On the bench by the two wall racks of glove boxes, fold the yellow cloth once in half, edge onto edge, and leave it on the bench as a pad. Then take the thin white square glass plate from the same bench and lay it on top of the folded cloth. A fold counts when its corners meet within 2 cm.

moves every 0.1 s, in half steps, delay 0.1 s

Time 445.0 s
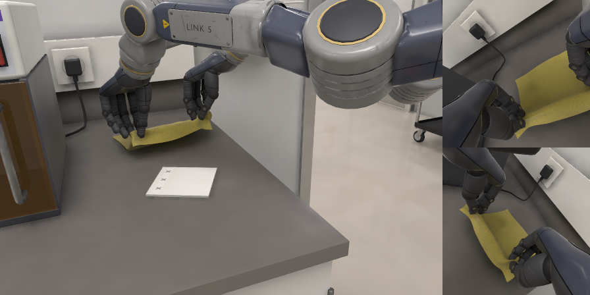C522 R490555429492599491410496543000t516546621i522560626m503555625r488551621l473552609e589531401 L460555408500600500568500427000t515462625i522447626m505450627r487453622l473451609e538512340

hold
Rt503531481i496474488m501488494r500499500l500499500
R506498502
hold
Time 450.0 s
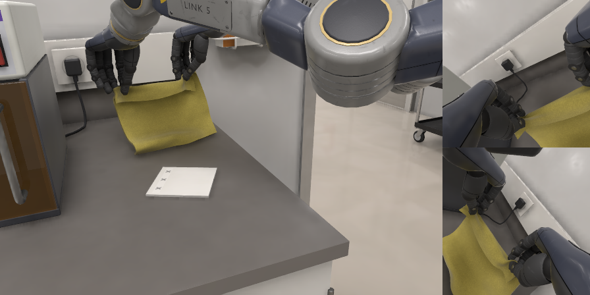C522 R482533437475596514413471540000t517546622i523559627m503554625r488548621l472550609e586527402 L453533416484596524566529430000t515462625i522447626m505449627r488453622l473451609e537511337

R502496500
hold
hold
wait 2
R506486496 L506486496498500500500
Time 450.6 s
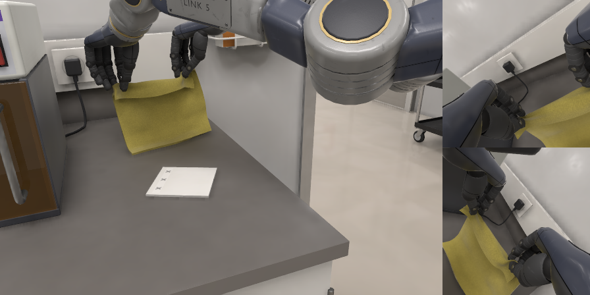C522 R482533437475596514413471540000t517546622i523559627m503554625r488548621l472550609e586526402 L453533416483596524566529430000t515462625i522447626m505449627r488453622l473451609e537510337

R510472490496500498500 L510472488496500498500
R514458480494500494500 L514458480492500496500
R518452472492500494500 L520452472490500494500
R526462464490500494500 L528458462492500494500
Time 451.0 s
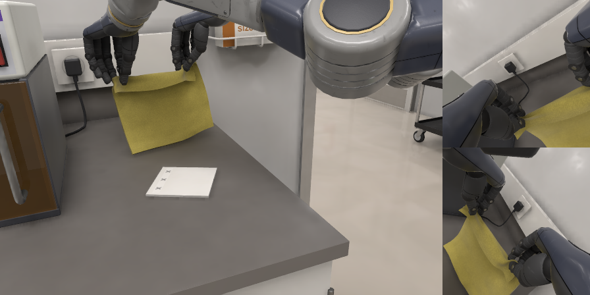C522 R484526433478597511412475540000t517546622i523559627m503554625r488548621l472550609e585521401 L455526413486597520566525429000t515462625i522447626m505449627r488453622l473451609e536506335

R534476456492500494500 L532474454492500494500
R536488452492500494500 L536490452492500494500
R534494454494500494500 L536496452492500494500
R530498462494500496500 L532498458494500496500e500508458
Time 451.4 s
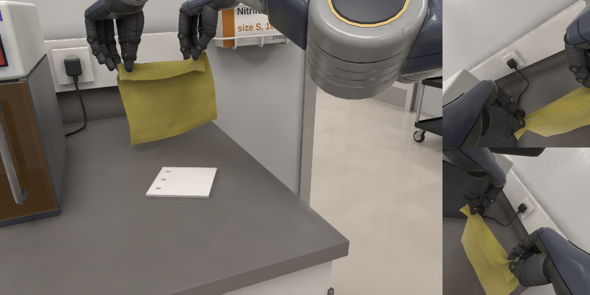C522 R491522423482598505411481542000t517546622i523559627m503554625r488548621l472550609e586522395 L462522403490598515567518428000t515462625i522447626m505449627r488453622l473451609e535508326

R526498468496500496500 L526498468496500496500
R520498478496500498500 L518498478
R514498488498500498500 L514498488498500498500
R508500494
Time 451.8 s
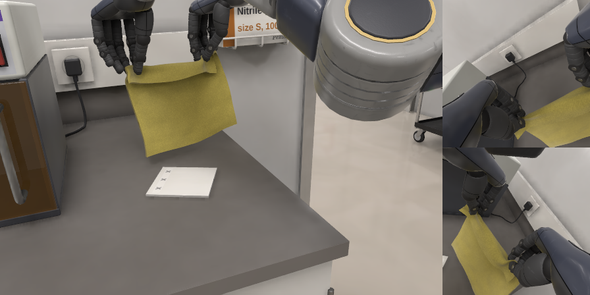C522 R495522417483599502411484542000t517545622i523559627m503554625r488548621l472550609e588523392 L466522396492599512568515428000t515462625i522447626m505449627r488453622l473451609e535510320

hold
L504498500
hold
hold
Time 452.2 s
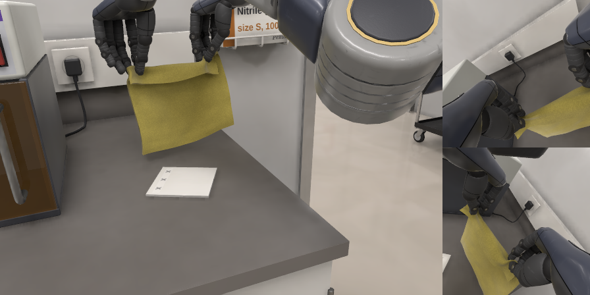C522 R496522416484599502411485542000t517545622i523559627m503554625r488548621l472550609e588523392 L467522396492599512568514428000t515462625i522447626m505449627r488453622l473451609e535510319

hold
hold
R498514508500500502500 L498514506
R492530516502500502500e504512504 L490530514502500502500
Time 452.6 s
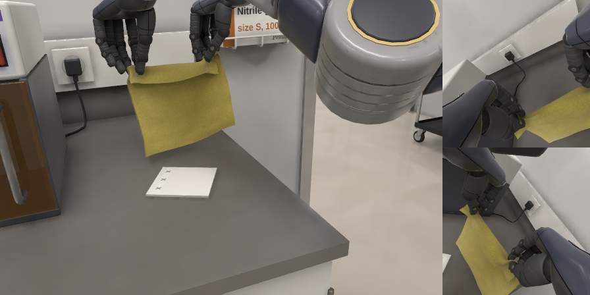C522 R496522416484599502411484542000t517545622i523559627m503554625r488548621l472550609e588524392 L467522396492599512568514428000t515462625i522447626m505449627r488453622l473451609e535510320

R482538528504500502500 L482538528504500504500
R476540536506500504500 L476540538506500504500
R474542544506500506500 L474542542506500504500
R476540544506500506500 L476540544506500506500
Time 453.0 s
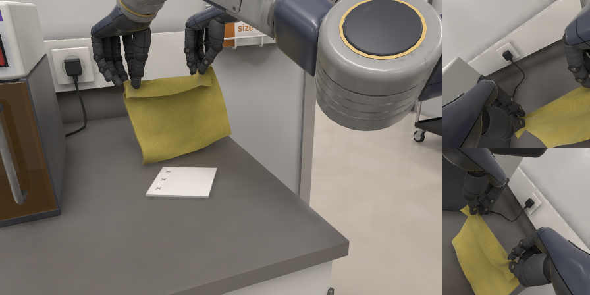C522 R491531423482598506411481542000t517546622i523559627m503554625r488548621l472550609e589527395 L461531402490598515567518428000t515462625i522447626m505449627r488453622l473451609e536513326

R480544542506500504500 L480542542506500506500
R482546540504500504500 L482546538506500504500
R486550538 L486550536
R492552530 L492550530500500502500
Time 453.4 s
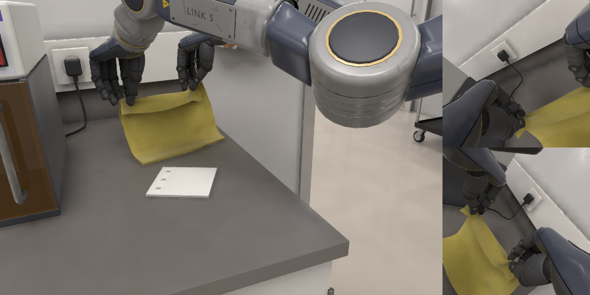C522 R485541432479597509412477541000t517546622i523559627m503554625r488548621l472550609e589531401 L456541411488597519567523429000t515462625i522447626m505449627r488453622l473451609e537515335

R510550508494500498500 L510548508494500498500
R526546486490500494500 L526544484488498494500
R532532472490500492500 L532534472490498494500
R528522470492500494500 L528522470492500494500
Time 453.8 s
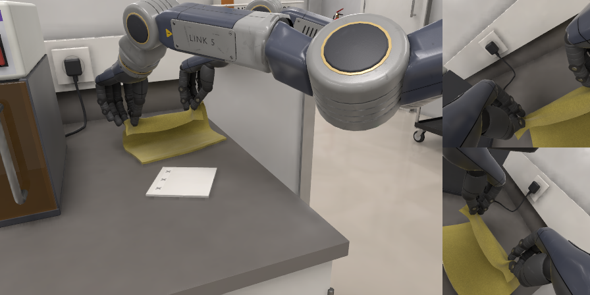C522 R488552432482598504411482542000t517546622i523559627m503554625r488548621l472550609e592536400 L458552411490599514567517428000t515462625i522447626m505449627r488453622l473451609e538520333

R522514478494500496500 L522514476
R514510486 L516510486496500498500
R508504494 L510506494e496496494
Le496492500
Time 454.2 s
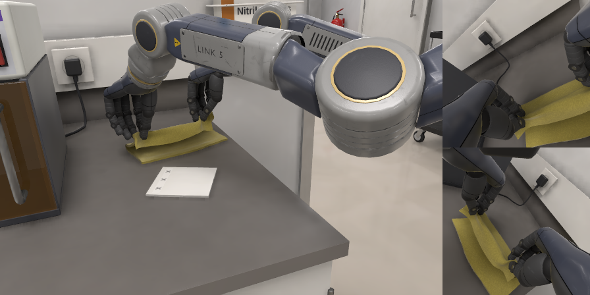C522 R491555427485599501411486542000t517545622i523559627m503554625r488548621l472550609e594538399 L462555407493599510568513428000t515462625i522447626m505449627r488453622l473451609e539522329

hold
R504498500
hold
R504500500498502498500 L504498500
R508502498496504498500 L506500500498504498500
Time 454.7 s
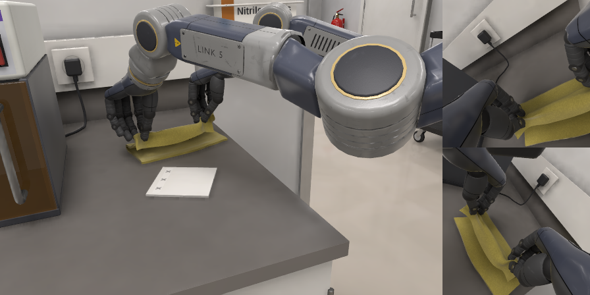C522 R492555427485599501411486542000t517545622i523559627m503554625r488548621l472550609e593538398 L462555407493599510568512428000t515462625i522447626m505449627r488453622l473451609e539522329

R514506494496506498500 L510506498494506496500
R522516490492508494500 L514514498492508494500
R524522490490510492500e504500488 L516522498490510494500
R514524496490506494500 L510524502490506494500
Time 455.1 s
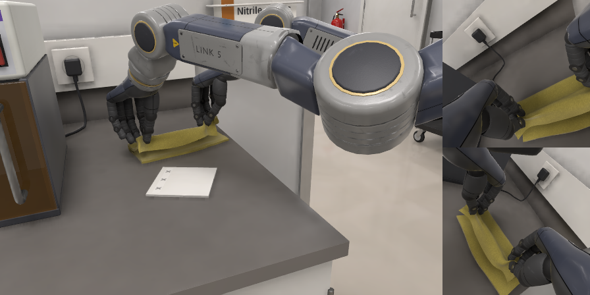C522 R495558425488599497413491548000t517545622i523559627m503554625r488548621l472550609e595539396 L464558406497600506564507424000t515462625i522447626m505450627r488453622l473451609e538521331

R506524504492502496500 L502522506492502496500
R502520508494500496500 L500518506494500498500
R502512506 L502512502496500498500
R502508502 L502506500
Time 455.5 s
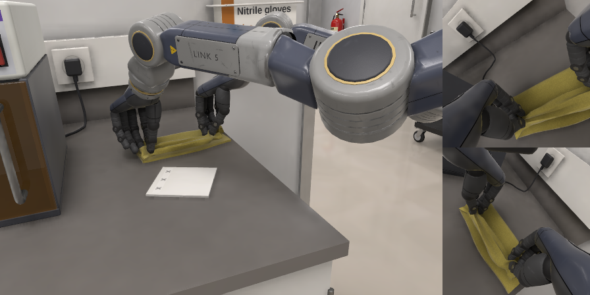C522 R495562426491599491413496550000t517545622i523559627m503554625r488548621l472550609e594539397 L465563407500600501563501422000t515462625i522447626m505450627r488453622l473451609e539520335

hold
hold
R502494500
R504486500
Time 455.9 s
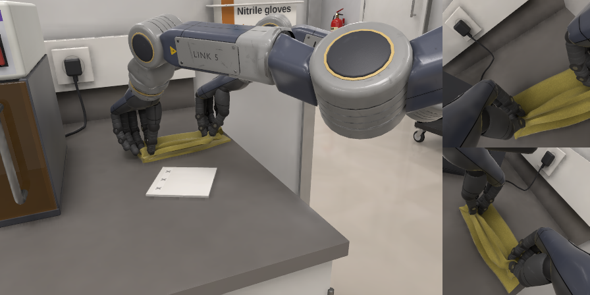C522 R495563426491599491413496550000t517545622i523559627m503554625r488548621l472550609e594538397 L465563407500600501563500422000t515462625i522447626m505450627r488453622l473451609e539519336

R506484498
R508482494
R510486492
R512494492
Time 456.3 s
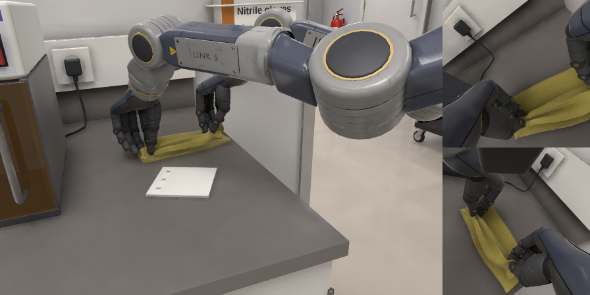C522 R496560425491599492413496549000t517545622i523559627m503554625r488548621l472550609e594538396 L464563407500600501563500422000t515462625i522447626m505450627r488453622l473451609e539519336

R512504494
R508510496
R504512500
R502514504
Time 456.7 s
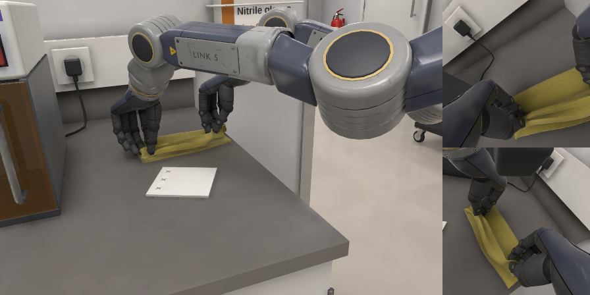C522 R498561423491599492413496550000t517545622i523559627m503554625r488548621l472550609e596540396 L464563407500600501563500422000t515462625i522447626m505450627r488453622l473451609e539519336

R502512506
R502508504
R502504504
hold
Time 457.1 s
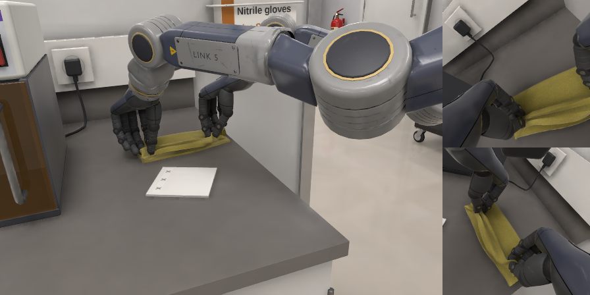C522 R497563424491599491413496550000t517545622i523559627m503554625r488548621l472550609e596540396 L465563407500600501563500422000t515462625i522447626m505450627r488453622l473451609e539519336

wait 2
Rt503528484i496476489m502491495r499502501l499502500 Lt505461479i497523489m500512493r500498500l499498500
Rt500509495i497491495m502502498r499509501l499508501 Lt502482492i499504498m499498497r499489501l498491501
Rt499485502i498508499m501513500r499519501l499520501 Lt500507499i499488500m499483499r499479500l498480501
Rt498476503i498513499m501513500r500524501l501522500 Lt499517500i499483500m499480499r500478500l500479500
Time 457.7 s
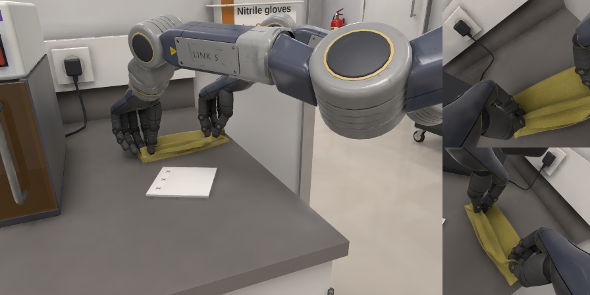C522 R497563424491599492413496550001t516544621i522561626m504559625r487557622l471559610e596540396 L465563407500600500563500422002t516460624i522443627m504444625r487442622l471442610e539519336

Rt498473503i499513499m500516500r501516499l501515499 Lt499522500i499480499m500481499l501486499
R502500500t499484501i499511499m500512500r501511498l501507499 Li499484497m500486499r501493499l501493499
Rt500495500m500509500 Lt500506500i499490497m500491499l501496499
Rt500501500i500499500r500502500 Lt500500501i500495498
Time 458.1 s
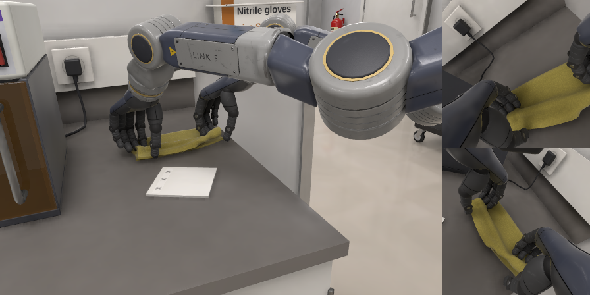C522 R497563424491599492413497550041t515520624i521576625m504575625r488575621l472574609e596540396 L464563407500600500563500422043t515481624i520424624m504423624r488428621l472427609e539519336

Rr500498501l500501500 Lt500498501m500499501
Rm500501501 Li501500500m500501501
Ri500498500m500500501 Li500502501m500502501
Ri500498500m500499501 Li500504502m500503501
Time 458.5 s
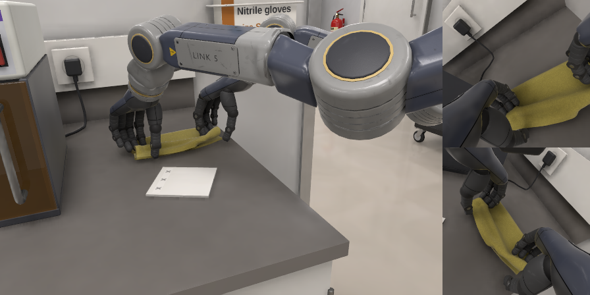C522 R497563424491599492413497550039t515521624i521573625m504576625r488573622l472575609e596540396 L464563407500600500563500422042t515479625i521422624m504423625r488427621l472425609e539519336

Rm500498500 Li500505502m500503501
Li500505501m500503500
Ri500498500m499498500 L504498500m500503500
Li500503500
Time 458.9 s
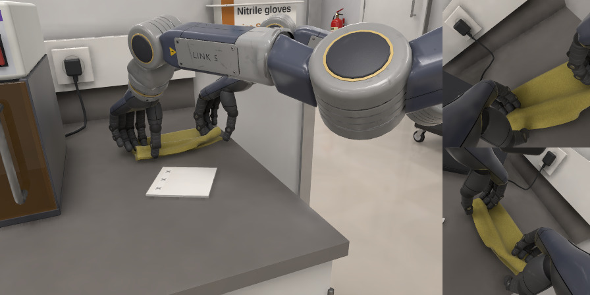C522 R497563424491599492413497550036t515521624i521571625m504574625r488573622l472575609e596540396 L464563407500600500563500422037t515479625i521428625m504427625r488427621l472425609e539519336

Ri500500501m500498500 Lm500502500
Ri500501500
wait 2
R502494500 L504494500i500499500
R502484500500502502500 L504484500500502502500
R502468500502504502500 L504468500502504502500
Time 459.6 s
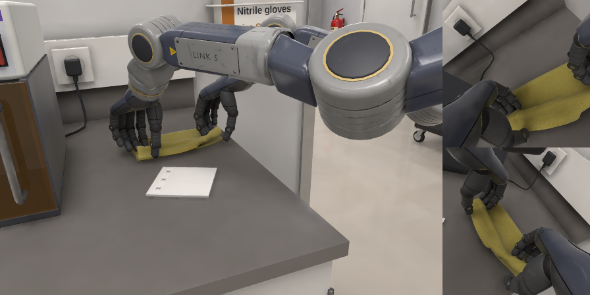C522 R497563424491599492413497550036t515521624i521572625m504572625r488573622l472575609e596540396 L464563407500600500563500422036t515479625i521429626m504428625r488427621l472425609e538519335

R500448498506504502500 L506448498506504502500i500499500m500499500
R500440498506504504500 L506440498506504504500
R500442500506504504500 L506442498506504504500
R502452500504504502500 L504450500504504502500
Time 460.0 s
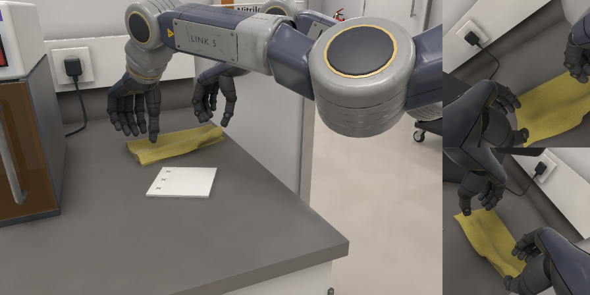C522 R497552423489599496415493552036t515521624i521572625m504572625r488573622l472575609e594536395 L465552407498600504560505420037t515479625i521428626m504428625r488427621l472425609e537517332

R502464502502504502500 L504464500502504502500
R502480500 L506480502502502502500
L504490500
R502496500
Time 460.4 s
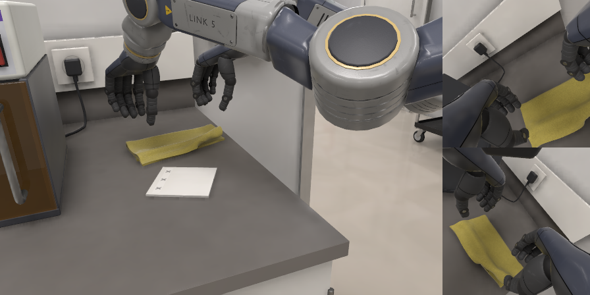C522 R496546423487599497416491554036t515521624i521572625m504572625r488573622l472575609e593534394 L465546407496600506559507419037t515479625i521428626m504428625r488427621l472425609e537516332

R502498502
hold
hold
R504510502502498502500r500498500l500498500 L504510500502498500500t500494500i500505500m500505500r500504500l500505500
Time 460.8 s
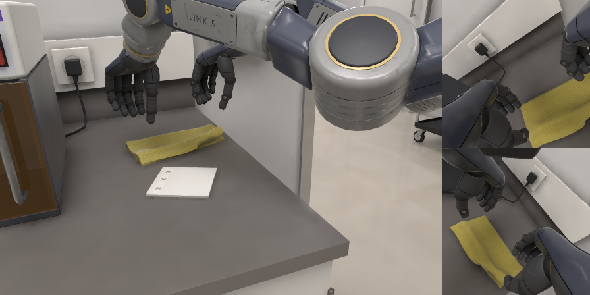C522 R496545424487599497416491554036t515521624i521572625m504572625r488573622l472575609e592534395 L465546406496600506559507419037t515479625i521428626m504428625r488427621l472425609e537516332

R502522502504496502500t501507499i500497500m500499500 L506524496504496502500i500506500l500506500
R500536504506496504500t500502500i500498500m500498500e514520500 L506540492506494504500t500494500i500506500m500505500r500504500l500506500e506534478
R500546506508494504500t501508499i500496500 L506552490506494504500t500495498i500503499m500502499r500504500e510538474
R502546506508492504500t500498500i500500501 L506554490508494504500t501486496i500507498m500504498
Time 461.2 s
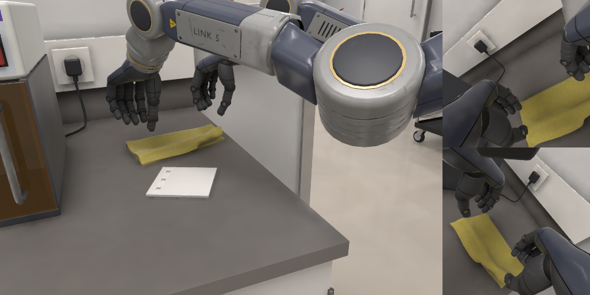C522 R496552424486599501415487551031t515525624i521570625m504571625r488571622l472573609e596539395 L465552405495599509561511422025t515473625i521434626m504433625r488432621l472431609e539522327

R502542504506494504500i500501500 L506548492506494504500t500496499i500503500m500501500
R502536504504496504500 L504538496504496502500t501492498i500505499m500502500
R502530502 L504530500502498502500t501489496i500506498m500503499
R502518502 L504518500t500507502i500496501m500500501
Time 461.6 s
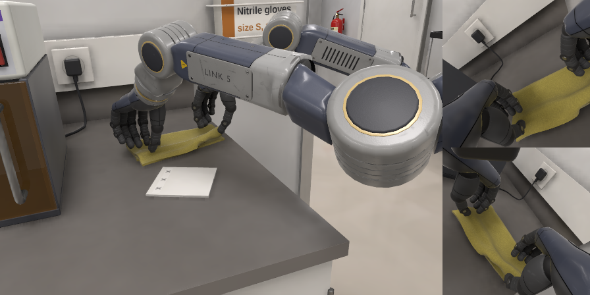C522 R495561425483598504413483547032t515524624i521570625m504570625r488571622l472573609e599544396 L465562404492599513564515424011t516464622i521439624m504435625r488434621l472432609e541529324

R502510500 L504508500i500494502m500499501
L504504500
Lm500499500
Lt499506501i500498500
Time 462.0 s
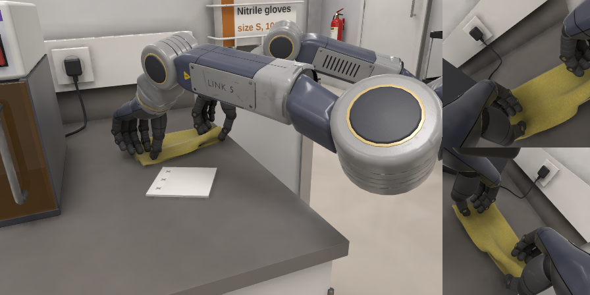C522 R495563425483598504413483547032t515523624i521571625m504570625r488571622l472573609e599544396 L466564404491599514564516425017t516468623i521435625m504436625r488434621l472432609e542530324

Lt499507501m500498500
L504502500t499511501i500495500m500495501r500497500l500497500
L504496498t499512501i500494500m500493501r500496500l500496500
L504490496498500498500t499512501m500494501
L506490496t500509501i500499500
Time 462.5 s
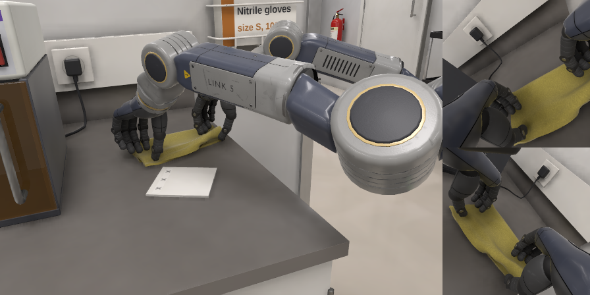C522 R495563425483598504413483547032t515523624i521571625m504570625r488571622l472573609e599544396 L466563404492599513564515425033t515478624i521430625m504429626r488431621l472429609e541530324

L506496498498500498500i500501500m500501500
L504504498t501494500i500502500r500505500l500505500
L504508500t501485498i500505499m500504499
L504508500t502478495i500508498m500505498
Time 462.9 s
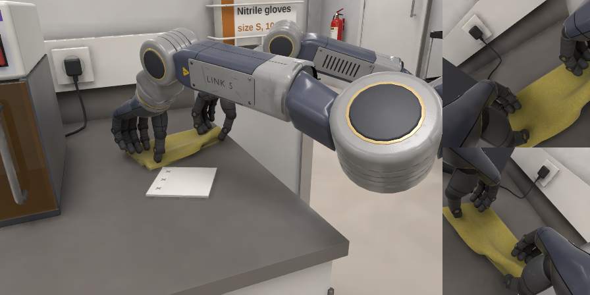C522 R495563425483598504413483547032t515523624i521571625m504570625r488571622l472573609e599544396 L466564403493599512564514424029t515476624i521432625m504431625r488434621l472432609e541530324

Lr500502500l500502500
Lt500494499i500503500m500503500r500502500l500502500
Lt499503502i500500501r500502500l500502500
Rt500503500i500496500m500496500r500496500l500496500 Lt499502501i500501500r500502500l501502500
R502500502502500502500m500495500r500495500l500495500 L504498500500500502500t501487495i500509497m500506498r500503500l501503500
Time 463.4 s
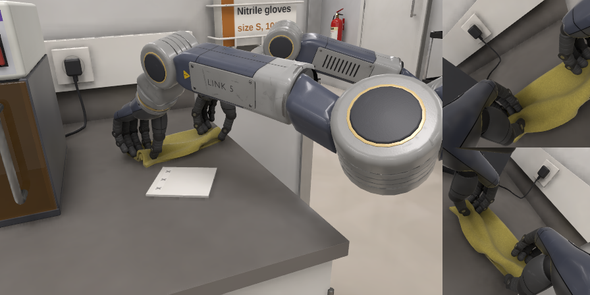C522 R495563425483598504413483547031t515524624i521570625m504570625r488570622l472572609e599544396 L466564403493599512564514424013t516464622i521437625m504435625r488437621l472435609e541530324

R502500502t500504500i500496500m500495500r500495500l500495500 L504500500502500502500t503472487i499517494m500510497l500503500
R504498500502500502500i500496500m500495500r500495500l501494500 L502500500504500502500t504470484i499518493m500511496
R504498500504500502500t500503500i500496500m500495500r500495500l501494500 L502498500504500502500t504474486r500502500l500502500
Rt500503500i500495500m500495500r500495500l500494500 L502498500502500502500i500518493m501509497r500502500l500502500
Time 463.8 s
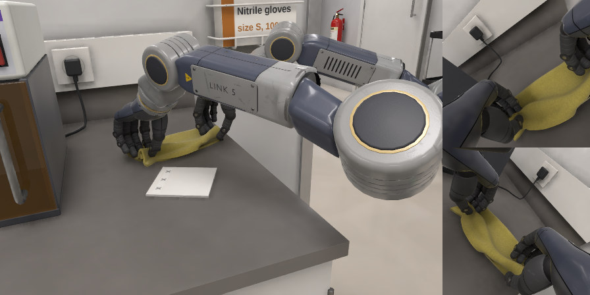C522 R495563425482598506414481546021t515528624i521564625m504563625r488563622l473564610e600545396 L466564403491599514564517425002t516456620i520439624m504439624r488440621l472438609e542531323

R502500500502500502500t500503500i500495500m500495500r500495500l500494500 L502498500502500502500t504475486i500519493m501510497r500503500l500502500
R502500500502500502500t499503500i500495500m500495500r500495500l500494500 L504498500504500502500t504474486l500502500
R502500500504500502500t499504500i500495500m500495500r500495500l500494500 L504498502504500502500t503473485i498520492m500511496r500502500l500502500
Rt500504500i500495500m500495500r500495500l500494500 L504498500504500502500m500511496r500502500l500503500
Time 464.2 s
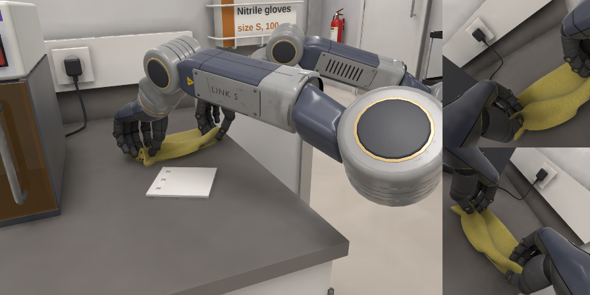C522 R495563425481598509414479546012t515531624i521558625m504557626r488557622l472557610e601546396 L466564403490598517563519425001t517456621i522439625m504440625r488443621l472441609e543533322

R504498500502500502500t500504500i500495500m500494500r500495500l500494500 Lt503473484i498521491m500512495r500502500
R504498500502500502500t500505500i500494500m500494500r500495500l500494500 L502498500502500502500r500502500
R504500500502500502500t500505500i500494499m500494499r500495500 L502498500504500504500t503472484i498522491
R502500502502500502500t500505500i500493499m500493499r500495500 Ll500501500
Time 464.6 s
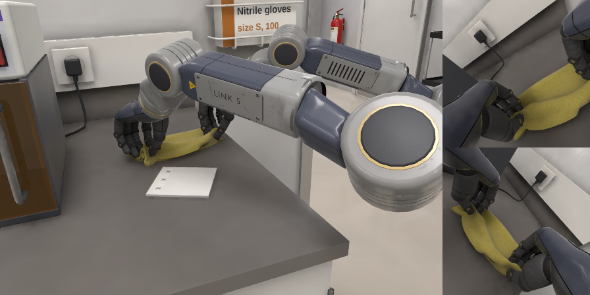C522 R495563425479597510414477546004t515534625i521553626m504552627r488551622l472550610e601547396 L466564403488597520563523426000t518455621i523440625m503442624r488445621l472443609e544534321

R502500502504500502500t500507500i500493499r500496500 L504498500502500502500t503472484r500501500
Rt501511497i499494498m500495498 Lt504472484i500523491m502511496
Rt503528489i498485494m501491495 Lr500501500
Rt505542479i497477489m502486492 Lt504471483i500524490r500501500l501501500
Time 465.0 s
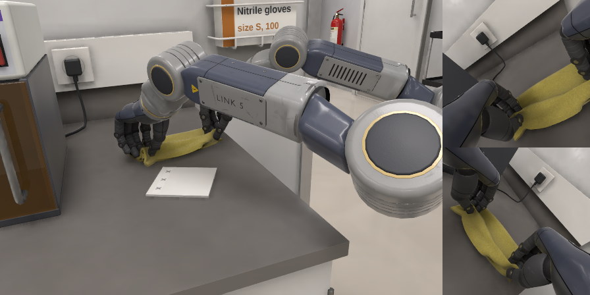C522 R495563425478597512414475545001t515535625i521552626m503550627r488547622l472549610e602547396 L466564403487597520563524426000t518455621i522440625m504442625r488446621l472444609e544535320

Rt506544475i497475487m502485491 Lm501512495r500502500l500502500
hold
Li502524490l500501500
L502500502t504470482
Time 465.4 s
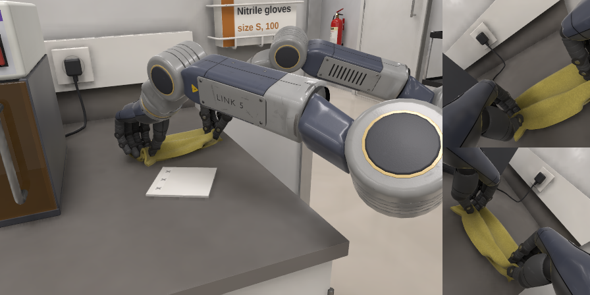C522 R495563425478597512414475545000t515537625i522551626m504550627r488547622l472549610e602547396 L466564403487597520563524426000t518455621i519439625m504442625r488448621l472446609e544535321

L500500502
Lt500470482m501511495r500501500l500501500
hold
Lt500470482
hold
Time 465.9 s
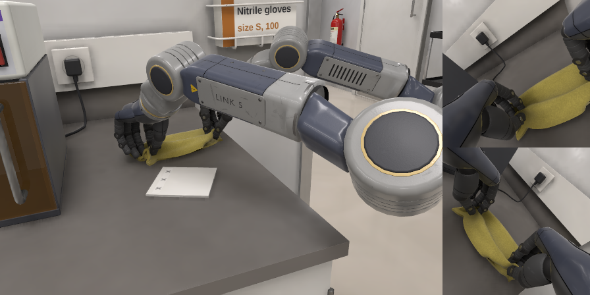C522 R495563425478597512414475545000t515537625i522551626m504550627r488547622l472549610e602547396 L466564403487597520563524426000t521455621i527440626m505445625r488449621l472447609e544535321

R502496502 L502496502i493524490
R502490504 L502490504
R500482506 L500482506
R498472508 L498474508t502470482i499526488r500501500
R496470508 L496472508i501527488l500501500
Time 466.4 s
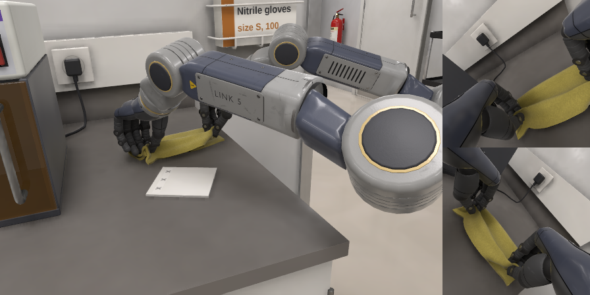C522 R495561426479597512414476545000t515537625i522551626m504550627r488547622l472549610e600546396 L466561404487597520563524426000t519454621i519439626m504445625r488449621l472447609e543533322

R498474508 L498474508m500511494
R500480506 L500478506
R500484504 L500484504
R500490504 L502490504
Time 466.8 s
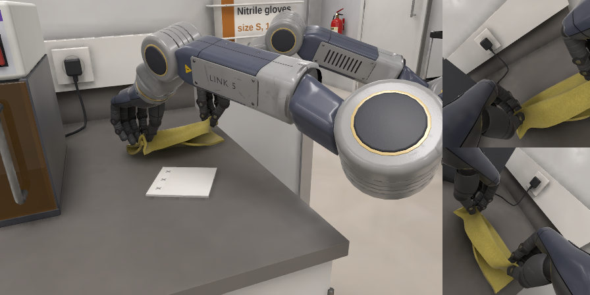C522 R494555427478597512414475545000t515537625i522551626m504550627r488547622l472549610e598543396 L464557405487597520563524426000t520453621i520439626m503445625r488450621l472448609e542530323

L502496502
hold
R504500500
hold
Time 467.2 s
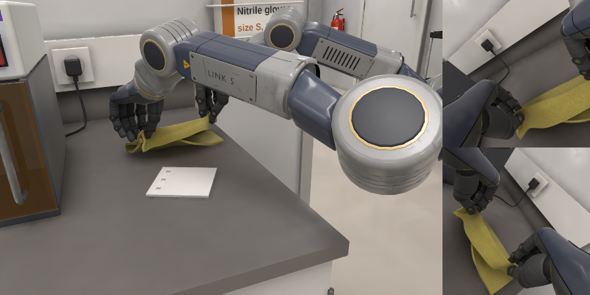C522 R494555428479597512414475545000t515537625i522551626m504550626r488547622l472549610e598543396 L464556406487597520563524426000t519453621i520439626m503445625r488450621l472448609e541530323

R504498498496500498500 L504500498502502500500
R504498496492502496500 L506506494504504498500
R506498494486502492500 L508512488504508496500
R508496490480502488500 L512516484506514496500
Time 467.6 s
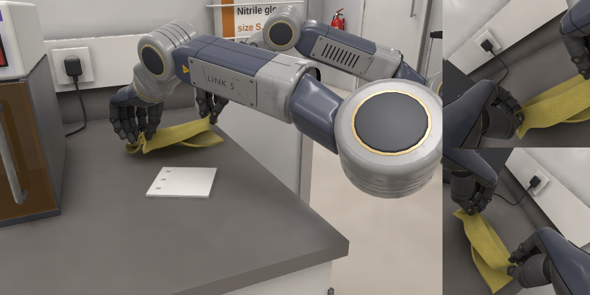C522 R494555426482598506414481547000t515537625i522551626m504550626r488547622l472549610e597541396 L465558404490597523560524424000t519453621i520439626m503445625r488450621l472448609e542531322

R510498488476504486500 L510518486508514496500
R510504488476506486500 L506520492506508498500
R508506488478506488500 L504516498502504500500
R506506492482506488500 L502512502502504502500e500498502
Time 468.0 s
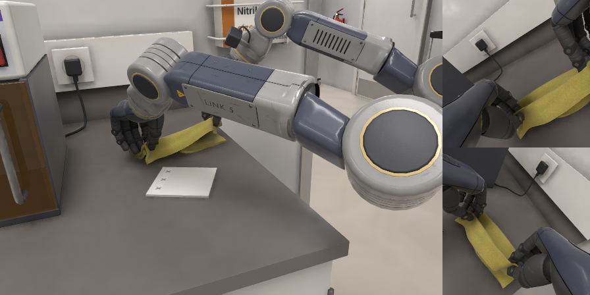C522 R496556423492599489415499552000t515537625i522551626m504550626r488547622l472549610e593536396 L466562402493596527555527421000t520453621i520439626m503445625r488450621l472448609e544534322

R506504494486504490500 L502508504
R506506496490504494500 L502506500
R504502496494502498500 L504504502
hold
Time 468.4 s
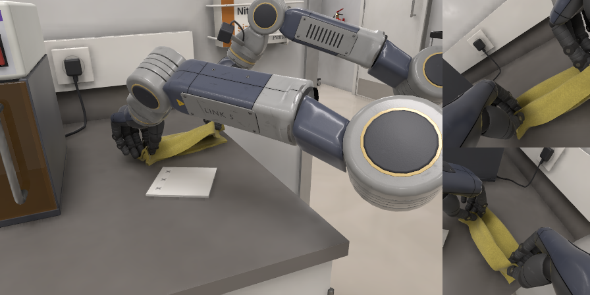C522 R497557421497598482416507554000t515537625i522551626m504550626r488547622l472549610e591533397 L466564403493596529554528421000t520453621i520439626m503445625r488450621l472448609e544534321

hold
hold
R504506504
R504512506
R504516510506500504500
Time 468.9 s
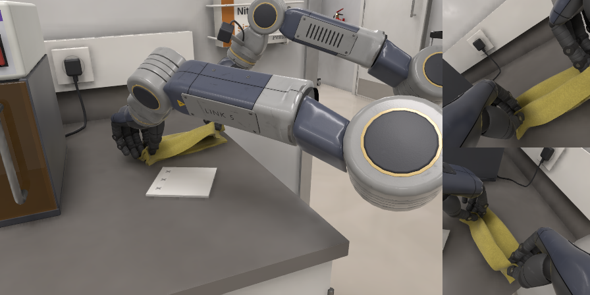C522 R497558422497598482416507554000t515537625i522551626m504550626r488547622l472549610e592534397 L466564403493596529554528421000t520453621i520439626m503445625r488450621l472448609e544534322

R504518510514500508500e516522492
R502516508522500514500
R502510504528500518500
R504508502526500516500
